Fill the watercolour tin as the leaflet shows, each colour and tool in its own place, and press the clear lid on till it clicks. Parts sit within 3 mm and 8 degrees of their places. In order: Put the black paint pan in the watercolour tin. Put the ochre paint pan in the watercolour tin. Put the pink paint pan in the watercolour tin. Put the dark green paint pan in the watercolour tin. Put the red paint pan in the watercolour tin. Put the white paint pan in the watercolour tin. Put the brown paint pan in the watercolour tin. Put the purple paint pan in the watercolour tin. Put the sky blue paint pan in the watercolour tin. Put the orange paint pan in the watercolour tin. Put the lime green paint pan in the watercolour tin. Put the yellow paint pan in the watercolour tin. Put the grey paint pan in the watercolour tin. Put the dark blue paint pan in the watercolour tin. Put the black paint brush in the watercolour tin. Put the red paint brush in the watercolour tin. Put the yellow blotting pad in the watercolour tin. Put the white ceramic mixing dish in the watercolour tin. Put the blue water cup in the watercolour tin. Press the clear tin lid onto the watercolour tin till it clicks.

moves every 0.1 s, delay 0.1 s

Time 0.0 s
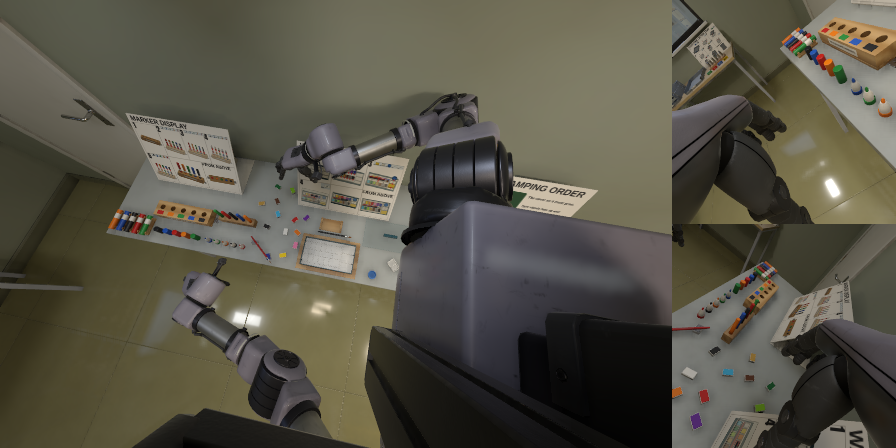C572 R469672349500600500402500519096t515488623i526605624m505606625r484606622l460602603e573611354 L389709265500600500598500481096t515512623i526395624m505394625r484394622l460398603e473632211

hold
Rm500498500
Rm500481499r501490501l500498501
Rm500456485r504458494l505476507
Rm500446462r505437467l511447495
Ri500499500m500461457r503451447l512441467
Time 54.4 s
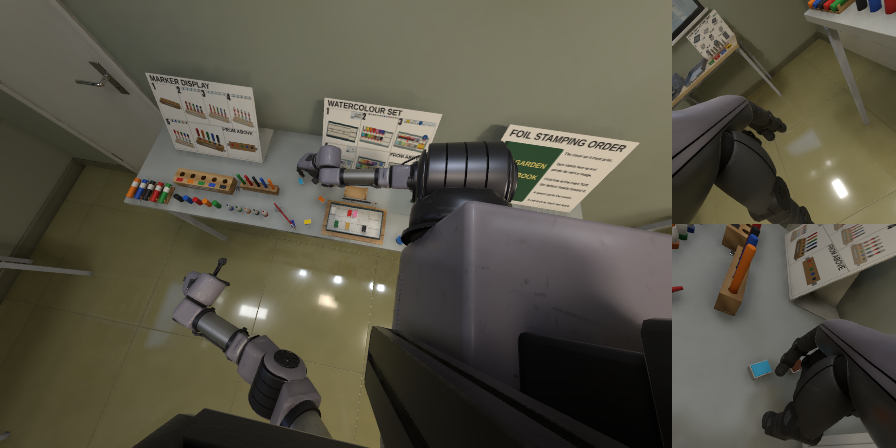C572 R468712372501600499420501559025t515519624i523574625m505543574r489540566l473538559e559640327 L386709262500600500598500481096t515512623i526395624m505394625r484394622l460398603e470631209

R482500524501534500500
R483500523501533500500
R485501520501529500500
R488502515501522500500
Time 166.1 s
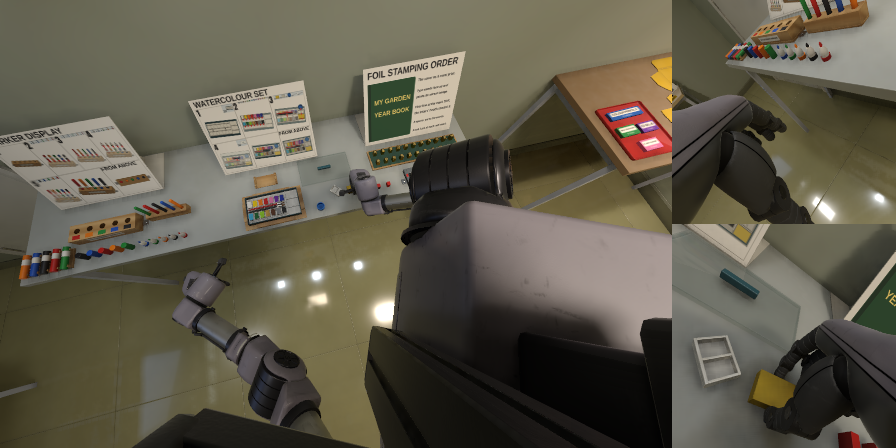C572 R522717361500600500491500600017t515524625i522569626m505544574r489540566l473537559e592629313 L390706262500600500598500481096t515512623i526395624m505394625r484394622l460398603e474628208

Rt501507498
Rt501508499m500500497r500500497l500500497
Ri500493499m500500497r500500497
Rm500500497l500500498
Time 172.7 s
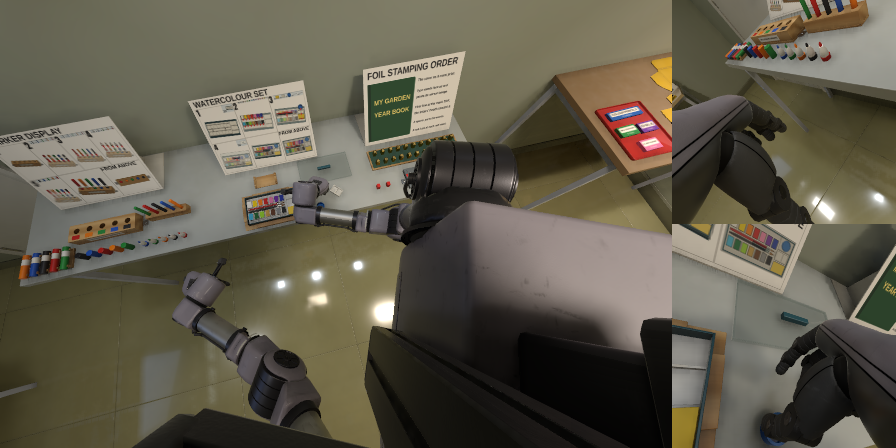C572 R483708348498600493532507594028t515517624i523576625m505544574r489540566l473538559e552649297 L390706262500600500598500481096t515512623i526395624m505394625r484394622l460398603e474628208

R541504520507519497500
R531506515506515498500
R517504508503508498500
R505502502501503499500
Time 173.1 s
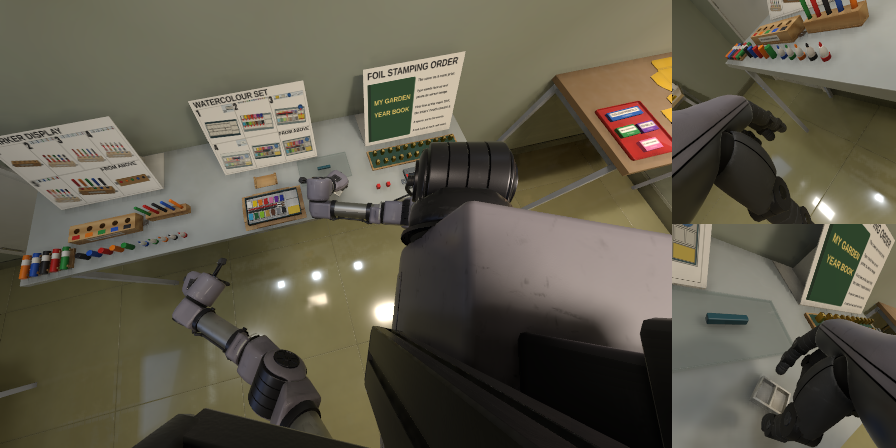C572 R501710357501600504558496581028t515517624i523576625m505544574r489540566l473538559e561647303 L390706262500600500598500481096t515512623i526395624m505394625r484394622l460398603e474628208

R499500500
hold
hold
hold
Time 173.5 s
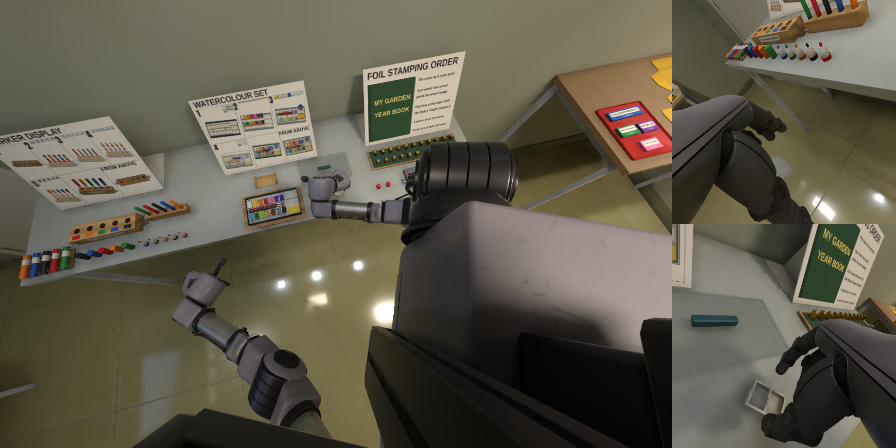C572 R503710358502600505560495580028t515517624i523576625m505544574r489540566l473538559e561647304 L390706262500600500598500481096t515512623i526395624m505394625r484394622l460398603e474628208

R502509500499505500500
R504516500499509499500
R503516500499507499500
R501512500
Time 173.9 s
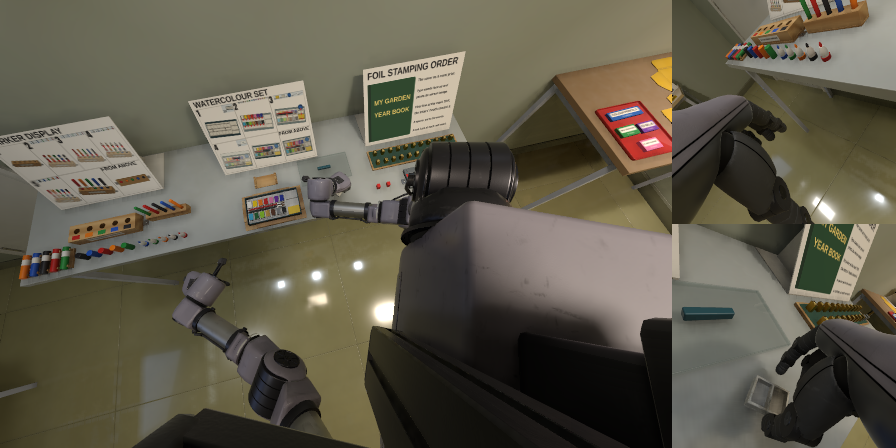C572 R504714358503600504566495575028t515517624i523576625m505544574r489540566l473538559e558647304 L390706262500600500598500481096t515512623i526395624m505394625r484394622l460398603e474629208

R500507500
R500503500
R500501500
Rt501502500i500499500
Rt501506500i500495500
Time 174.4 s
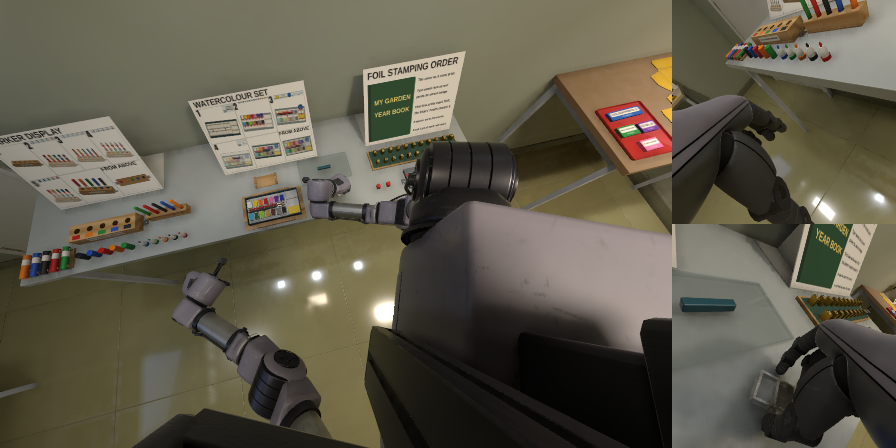C572 R504717358503600504567495574028t515517624i523576625m505544574r489540566l473538559e556648303 L390706262500600500598500481096t515512623i526395624m505394625r484394622l460398603e474628208

Rt500509500i499492500
Rt500510500i499490500
Rt500503500i500497500
Rt501506498i500494498m500500497r500501498l500500498
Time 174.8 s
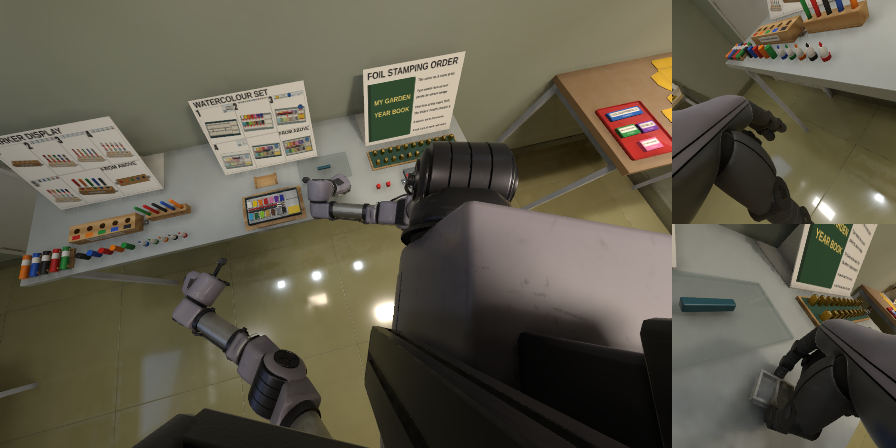C572 R504717358503600504567495574017t515524625i522569626m505544574r489540566l473538559e557648303 L390706262500600500598500481096t515512623i526395624m505394625r484394622l460398603e474628208

Rt501510497i499490497r500500497
Rm500500497r500500497l500500497
Rt501511498i499490498m500500497r500500497
Rt502510498m500500497r500500497l500500498
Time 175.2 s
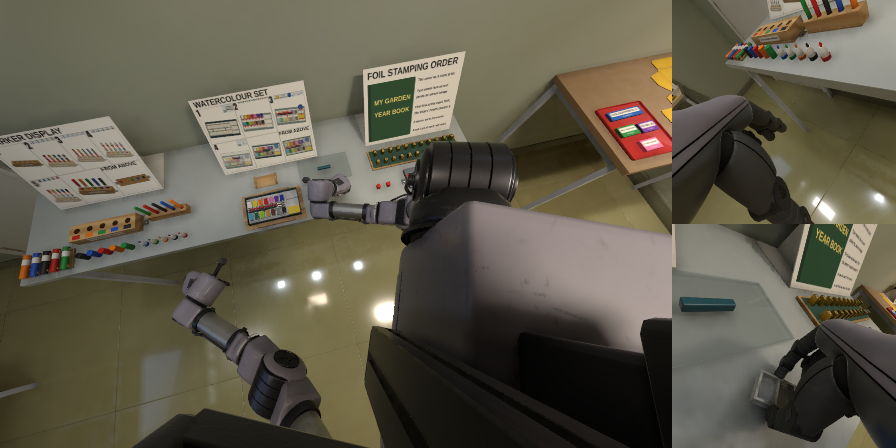C572 R504717358503600504567495574016t514525624i522569625m505544571r489540562l473538557e557648303 L390706262500600500598500481096t515512623i526395624m505394625r484394622l460398603e474628208

Rm500500497r500500497l500500498
R499497500m500500497r500501497l500500498
R498486500499497501500
R494474499498492502500m500500497r500501498l500501498
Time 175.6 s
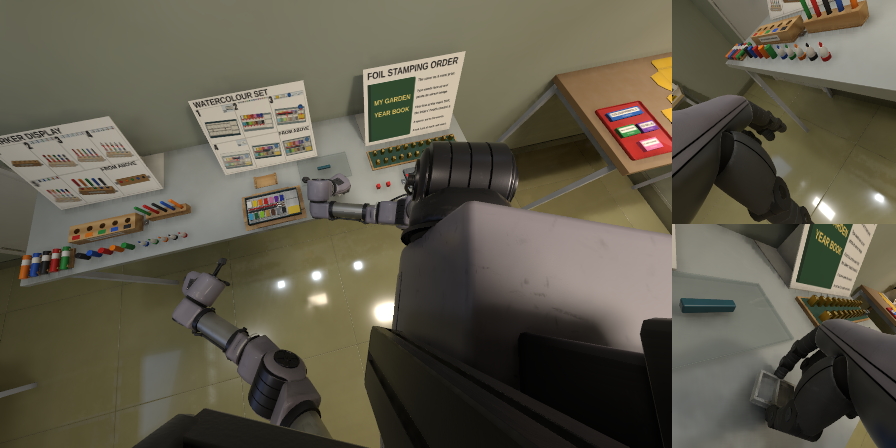C572 R503716357503600503567496575016t514525624i522569625m505544567r488541558l473538554e557648303 L390706262500600500598500481096t515512623i526395624m505394625r484394622l460398603e474628208

R480473495495486502500
R464479491493482502500m500501497r500501498l500501498
R455488489492480503500
R452495488492479503500
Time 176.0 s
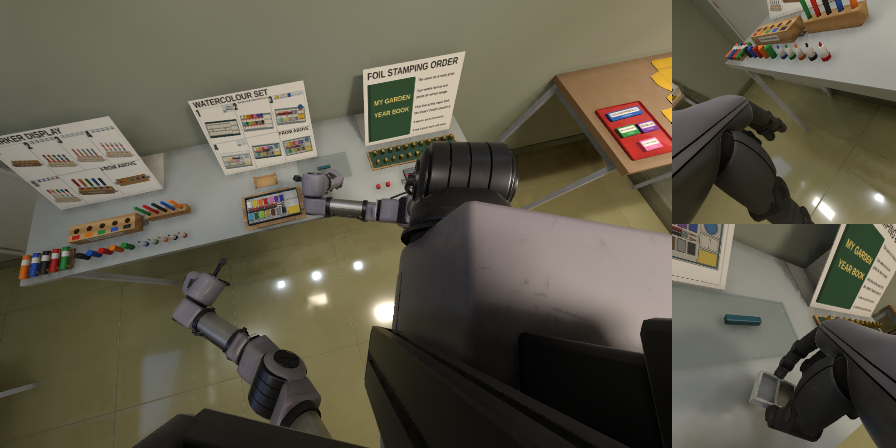C572 R492706355500600496548504587016t514525624i522569625m505544563r488542556l473539552e558647304 L390706262500600500598500481096t515512623i526395624m505394625r484394622l460398603e474628208

R452499488492480501500r500501500l500501499
R450500487492480501500
R449501488492479501500
R453504488492480500500
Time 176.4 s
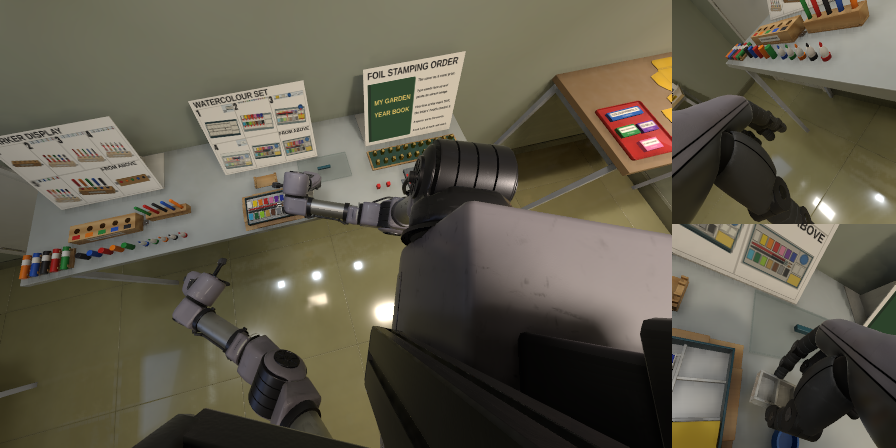C572 R471705349501599483519516597016t514525624i522569625m505545563r488543556l472540551e544649301 L390706262500600500598500481096t515512623i526395624m505394625r484394622l460398603e474629208

R463508491493483500500
R473511493495487500500
R487508497497493500500
R496503499
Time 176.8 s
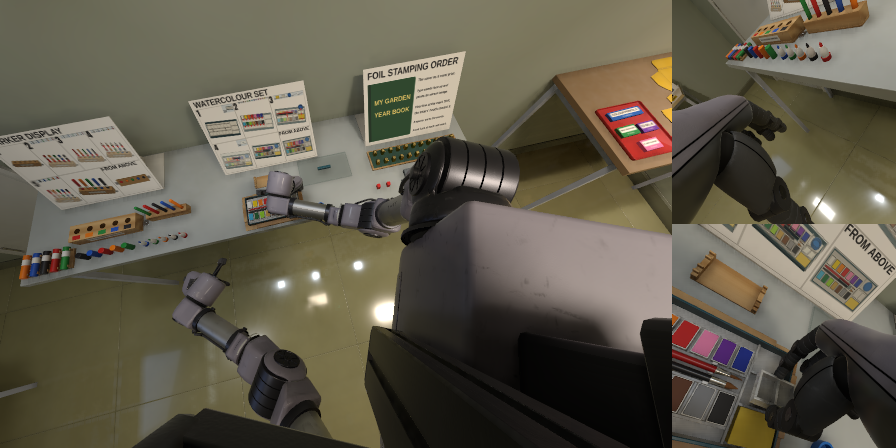C572 R457709345507597475497525597016t514525624i522569625m505545563r488543556l472540551e530649300 L390706262500600500598500481096t515512623i526395624m505394625r484394622l460398603e474629208

hold
hold
R501504501501499501500
R502508502501498501500
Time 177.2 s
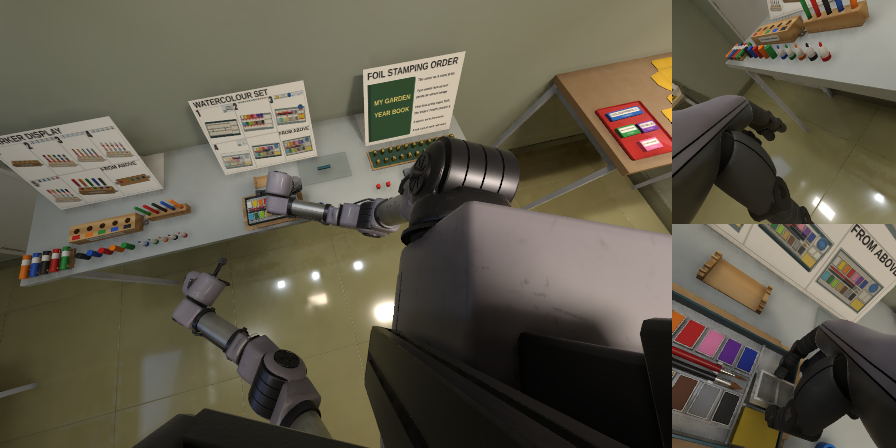C572 R456709345507597475496526597016t514525624i522569625m505545563r488543556l472540551e529649300 L390706262500600500598500481096t515512623i526395624m505394625r484394622l460398603e474628208

R504509501
R503505501
R501504501
R501504501
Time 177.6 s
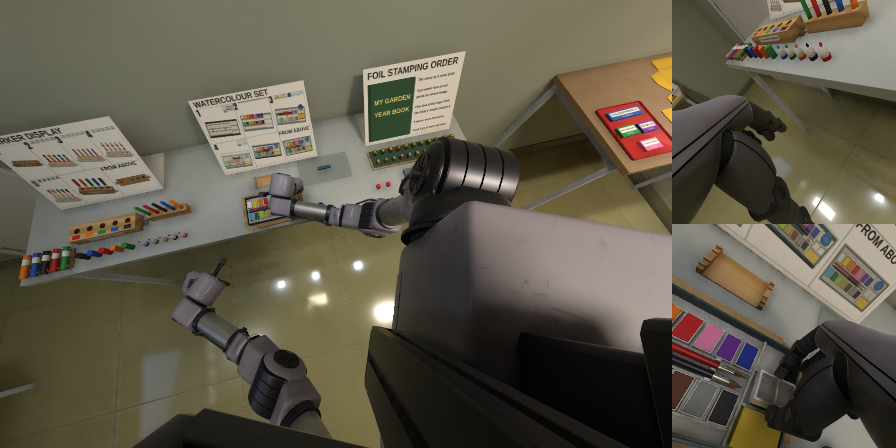C572 R457712345506597475494525597016t515525624i522569625m505545563r488543556l472540551e531649300 L390706262500600500598500481096t515512623i526395624m505394625r484394622l460398603e474628208

R500503501
R499502502
R499502503
R499502502t502508499i499493498
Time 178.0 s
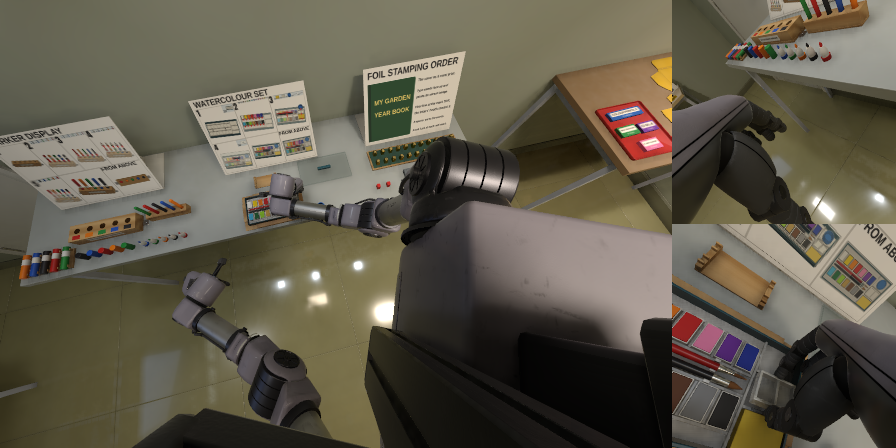C572 R457714346507597475494525597017t514524624i522568625m505545563r488543556l472540551e530649300 L390706262500600500598500481096t515512623i526395624m505394625r484394622l460398603e474628208

Rt501504500i500498500
Rt500502500i500502501
Rt500502499i500503500
Rt501502499i500503500
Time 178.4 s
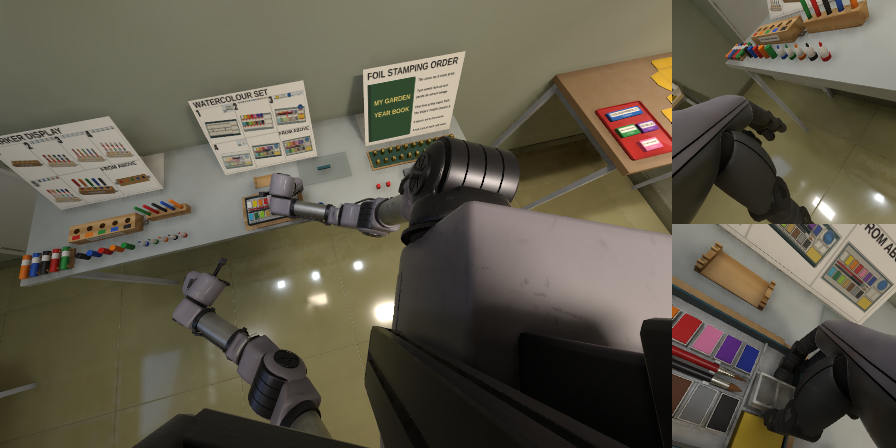C572 R457714346506597476494525597020t514522625i522568626m505545563r488543556l472540551e530649300 L390706262500600500598500481096t515512623i526395624m505394625r484394622l460398603e474628208

Rt501501499i500503500
Rt501499500i500504500
Rt501499500
Ri500503500
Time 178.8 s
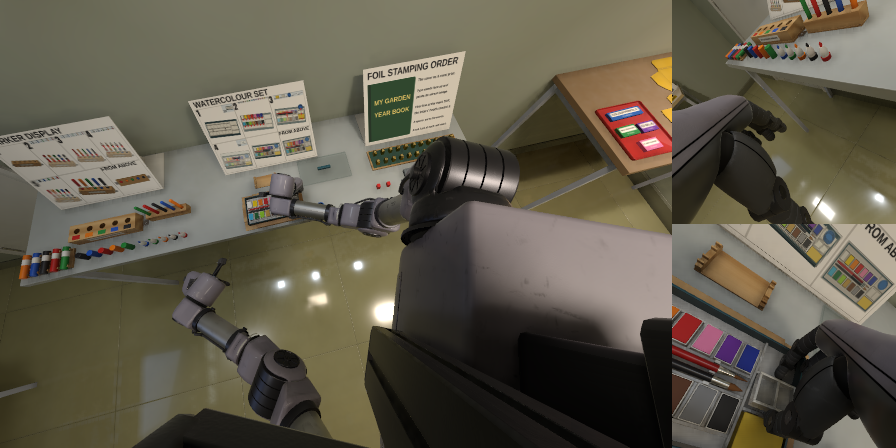C572 R457714346507597475494525597022t514520624i523571625m505545563r488543556l472540551e530649300 L390706262500600500598500481096t515512623i526395624m505394625r484394622l460398603e474628208

Ri500503501
hold
R500496500
R501493500i500503500
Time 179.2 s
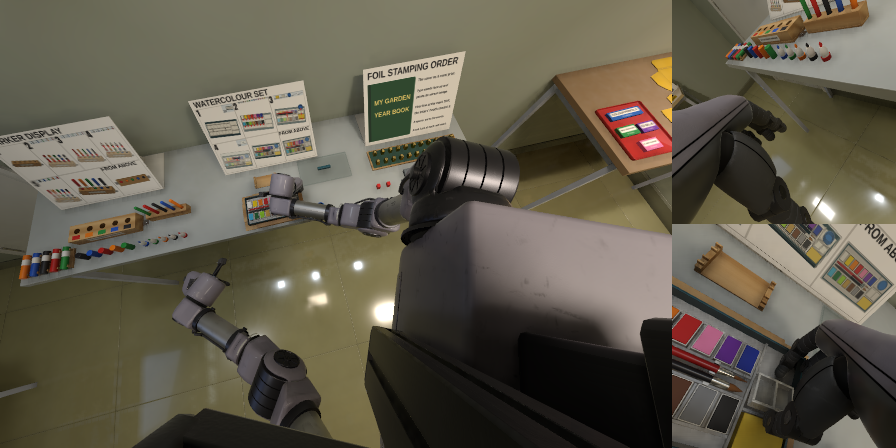C572 R457714346506597476494525597024t515520624i523573626m505545563r488543556l472540551e530649300 L390706262500600500598500481096t515512623i526395624m505394625r484394622l460398603e474628208

Rm500499503r500499502l500499502
Rt500499500i500500499m500500506r500498506l500499504
R499500500i500499500m500500506r500497507l501498505
Rm500500506r500498506l500499505
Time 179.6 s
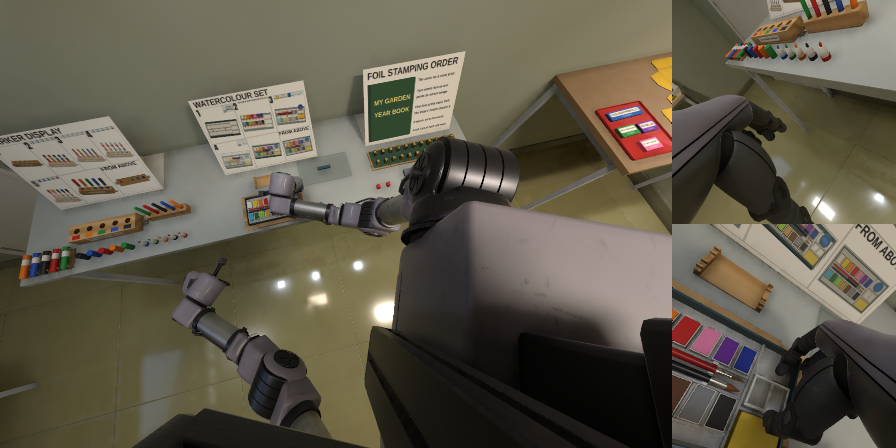C572 R457712346507597476494525597024t515520624i523574625m505544567r488541560l473539554e530649301 L390706262500600500598500481096t515512623i526395624m505394625r484394622l460398603e474628208

Rm500499505r500499504l500499504
Rm500499504l500500503
R503496500500499500500
R508488499502497500500r500500501
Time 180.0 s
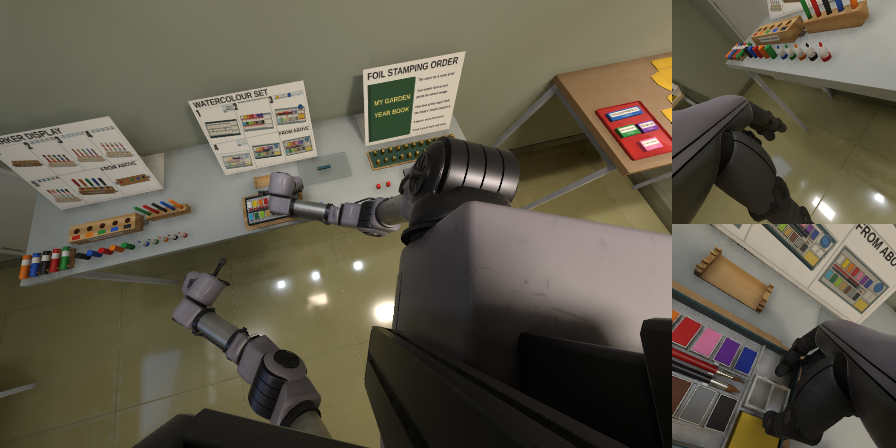C572 R457712346507597475494525597024t515519624i523574626m505543573r489540565l473538559e530649301 L390706262500600500598500481096t515512623i526395624m505394625r484394622l460398603e474628208

R519487497505494501500t500503501i499496500
R533493494508489503500t500506501i499493500
R544499492510485504500t500509500i499490500
R547501492511484505500t500505500i499494500
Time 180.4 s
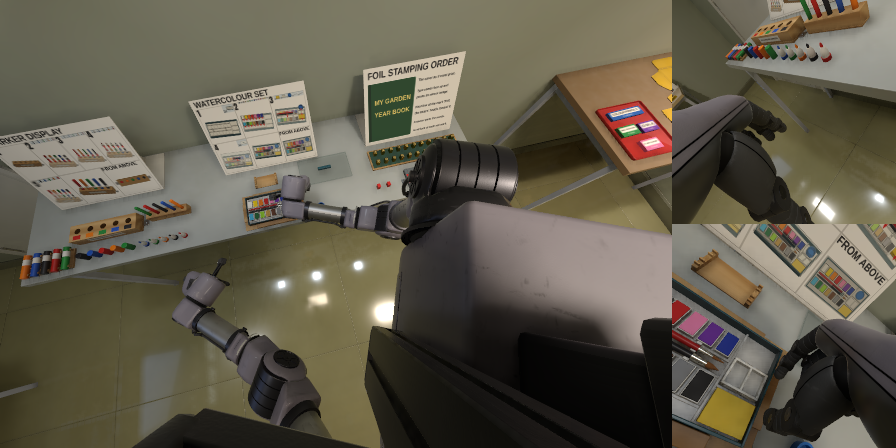C572 R468708345506599485482516597017t515523625i522569626m505543574r489540566l473538559e542650299 L390706262500600500598500481096t515512623i526395624m505394625r484394622l460398603e474628208

R541502493510487506500t500505500i499494500
R532504495507490505500t500504500
R520505497504493503500t501502499i500497499
R508502499t501505499i500495499m500500499r500501498l500500499
